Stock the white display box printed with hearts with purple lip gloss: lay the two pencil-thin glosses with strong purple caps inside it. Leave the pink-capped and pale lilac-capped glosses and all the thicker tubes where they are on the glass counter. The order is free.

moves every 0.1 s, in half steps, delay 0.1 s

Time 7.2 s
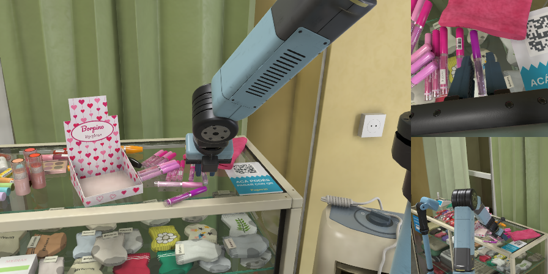C520 R504584428495577564600500508021e562470324

R500496500500500500479
hold
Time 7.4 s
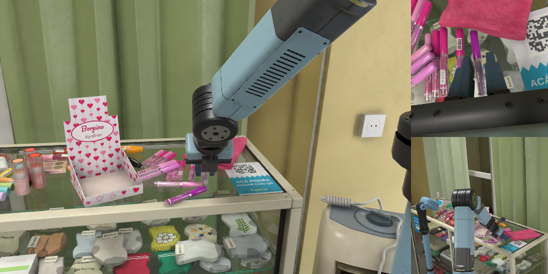C520 R504584428495577564600500508021e562470324

hold
hold
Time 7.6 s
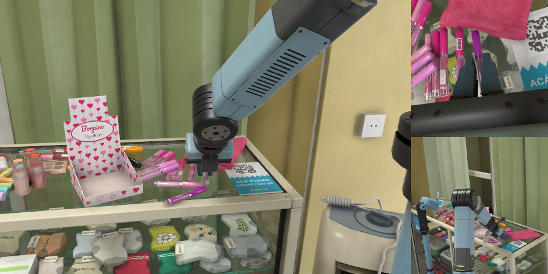C520 R504584428495577564600500508011e562470324

hold
hold
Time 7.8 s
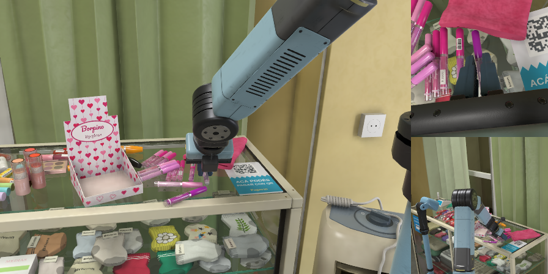C520 R504584428495577564600500508011e562470324

hold
hold
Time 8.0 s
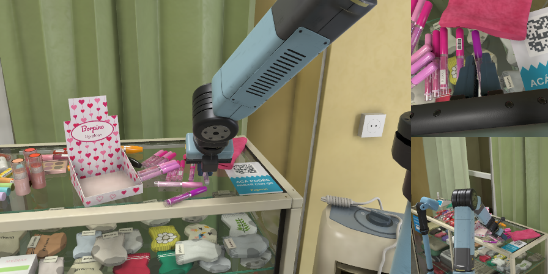C520 R504584428495577564600500508011e562470324

R498490499
R495478496
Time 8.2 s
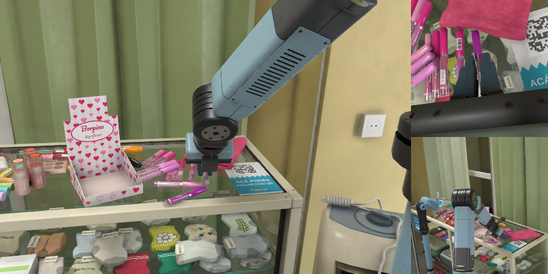C520 R504584428495577564600500508011e562470324

R488458492
R479440487500498500500
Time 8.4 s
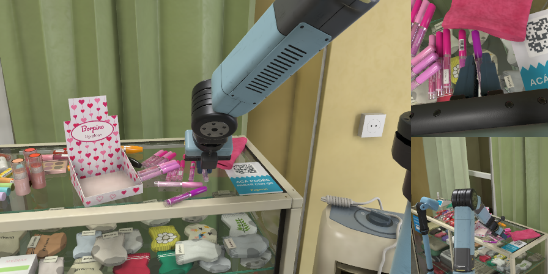C520 R503581428495577564600500508011e563469323

R461430479500490500500
R439426468500484500500
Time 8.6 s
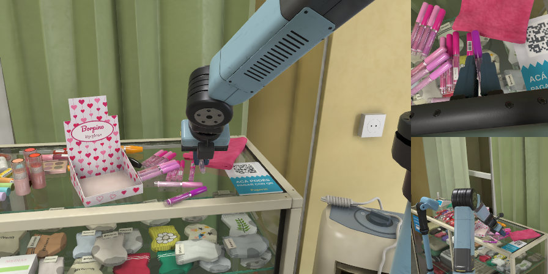C520 R500575426494577564600500509011e566468322

R420444455500480500500
R409462449500476500500
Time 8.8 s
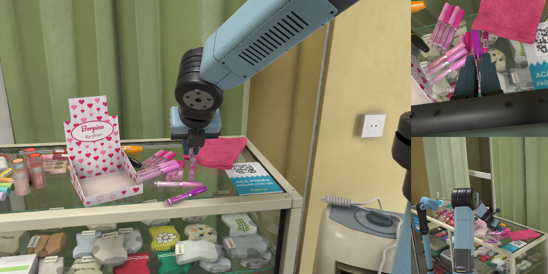C520 R493567423490577563599500516011e569466320

R402480447500474500500
R400488446500474500500e475508494
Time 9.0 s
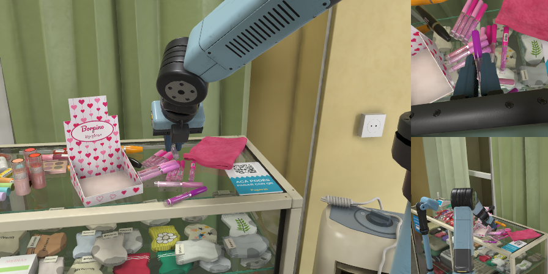C520 R483564417485577562597500525011e568466319

R398496444500474500500
R400500444499474502500
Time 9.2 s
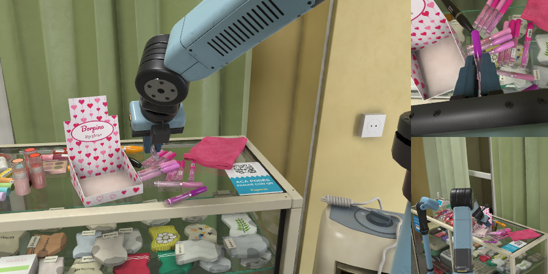C520 R472564412479577560594499534011e566467319

R412502452499476502500
R427502459500480500500
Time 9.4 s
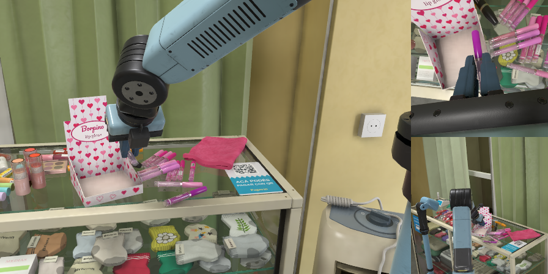C520 R462564406473577558591500542011e562468319

R447502470502484501500
R464502482500490500500
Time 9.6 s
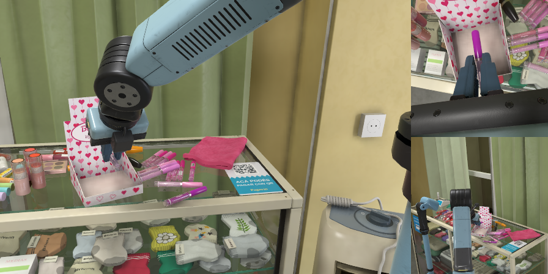C520 R455565402470577556588499548011e560469320

R482498490499494502500
hold
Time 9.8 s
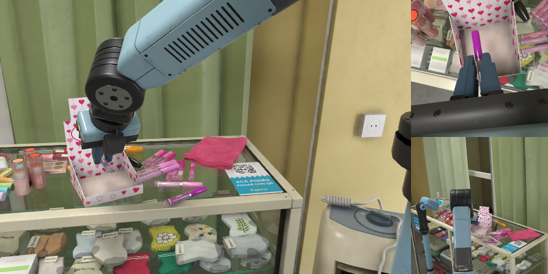C520 R452565401468577555586500551011e558470320

R500496500
hold
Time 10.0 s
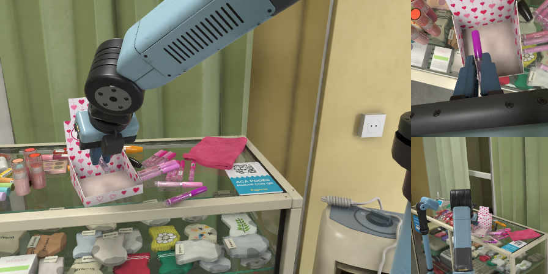C520 R451565400467577555586500552011e558470321

hold
hold
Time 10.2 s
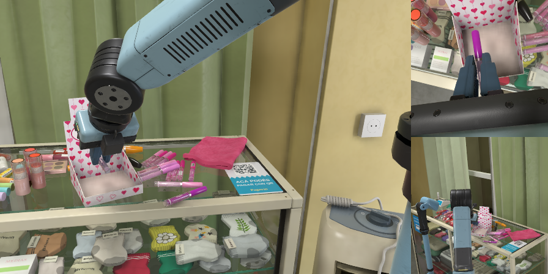C520 R451565400467577555586500551011e558470321

R495508509
R487520519
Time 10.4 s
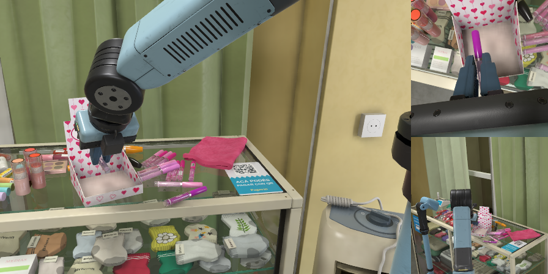C520 R451565401467577555586500551011e558470321

R480540536
R476552541
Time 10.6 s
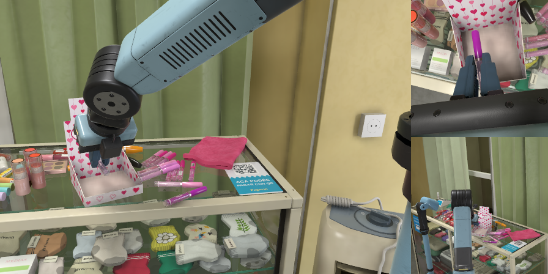C520 R450569403467577555586500551011e556472322

R481562532
R491556514
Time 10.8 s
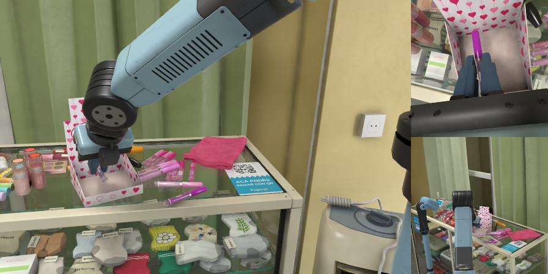C520 R447575408467577555586500551011e552475326

R496540505e473514498
R499522502500500500515
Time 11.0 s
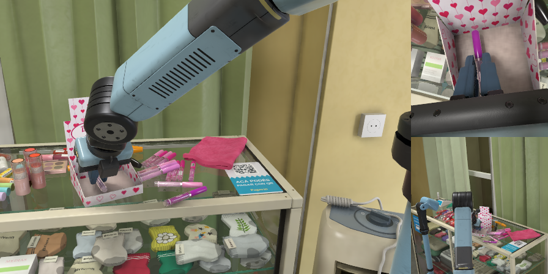C520 R447581409467577555586500551011e548478328

R501508498500500500514
hold
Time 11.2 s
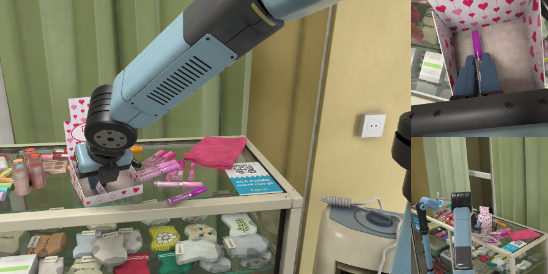C520 R446583409467577555586500551014e546479327

hold
hold
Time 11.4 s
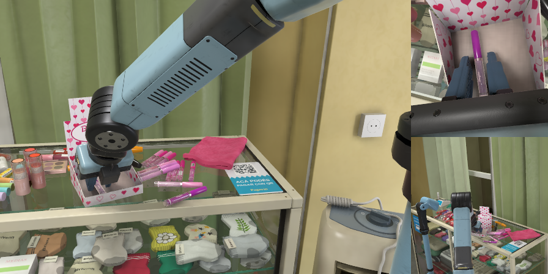C520 R447584409467577555586500551025e546479327

hold
R501488496
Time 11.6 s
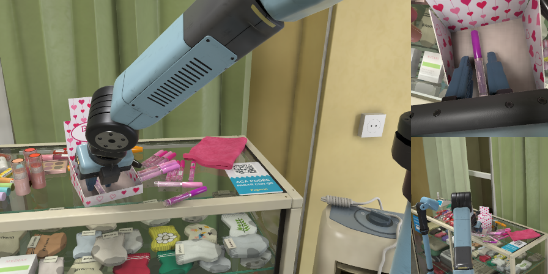C520 R447584409467577555586500551025e546479327

R502478492502498501500
R507456485505496504500
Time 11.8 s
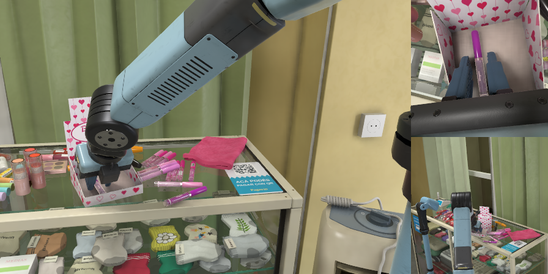C520 R447582409467577555586500552025e546478327

R511438480506492506500
R516430478510482508500
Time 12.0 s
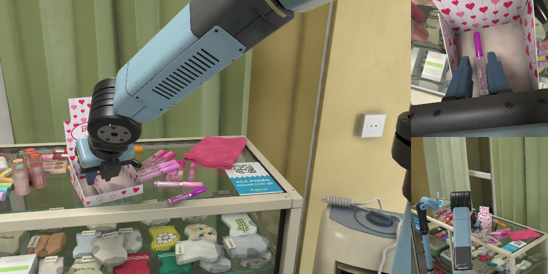C520 R448578407464575556585501553025e548476325

R519438481515472507500
R524448485516466507500
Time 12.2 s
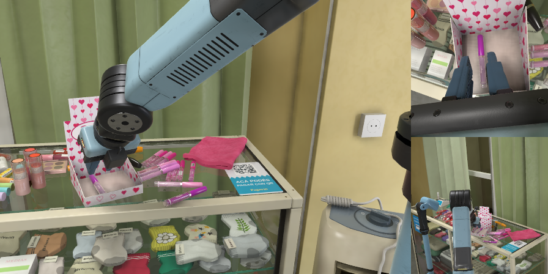C520 R449571405458571556580500560025e554473322

R528456490517466506500
R535466495515464505500
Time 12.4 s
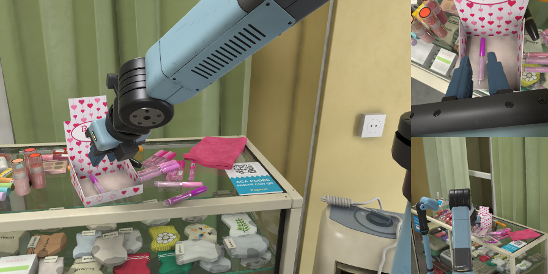C520 R452566404449567555572498569025e559469319

R539474498514464502500
R541484505512466502500
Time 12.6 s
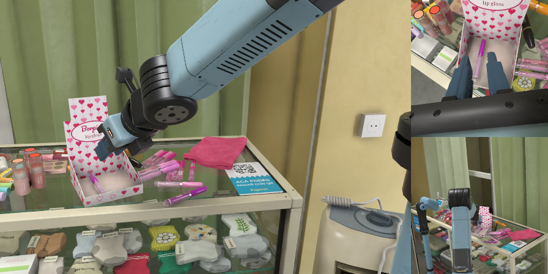C520 R456563403441563551562495578025e564467317

R539488504510466501500
R541492505508466501500
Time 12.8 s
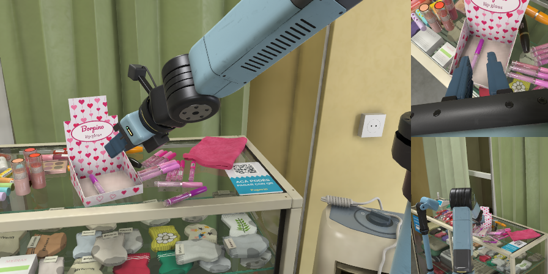C520 R460561403435560546552491585025e569465317

R544494506507464498500
R543498504507462498500
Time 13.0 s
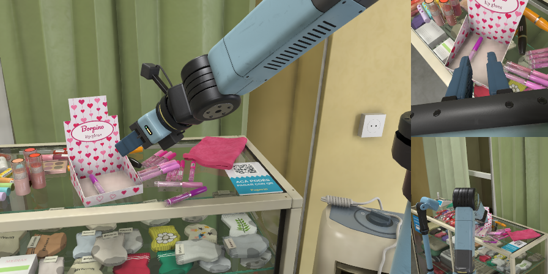C520 R464560404430559540541488590025e574464319

R548500507505460497500
R545502504504460495500
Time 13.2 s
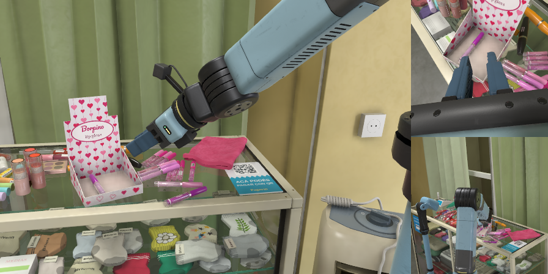C520 R469561404425559531528486595025e577464320

R547504505502462494500
R545504504501462492500
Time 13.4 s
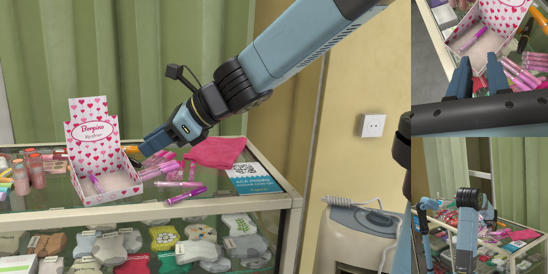C520 R474561405423560521514484598025e579464322

R547506505501460492500
R546508502499460491500
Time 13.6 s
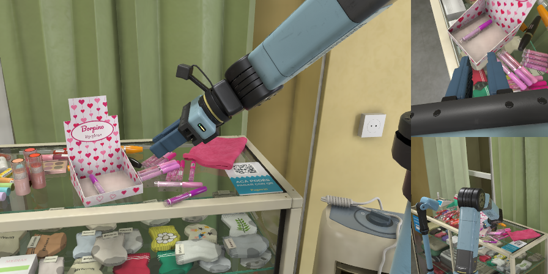C520 R479562405423562510499483599025e580464324

R545506504497462489500
R543506504498462487500
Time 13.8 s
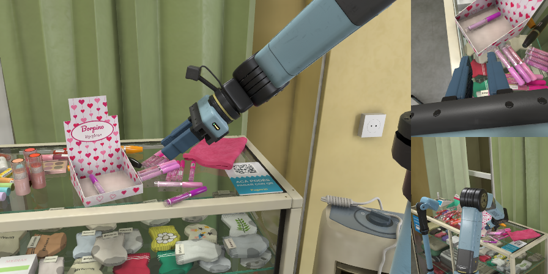C520 R484563405424565498484484598025e581465327

R543508504498462487500
R543508504496464486500
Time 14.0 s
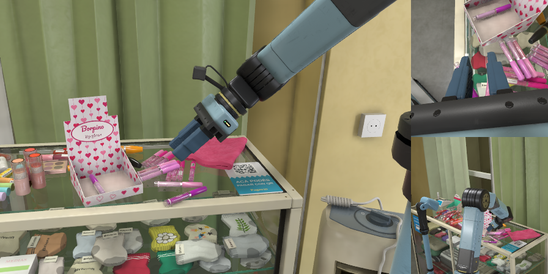C520 R489564406428569488470486594025e580466330

R543508504495464484500
R539510504493466483500e479518533
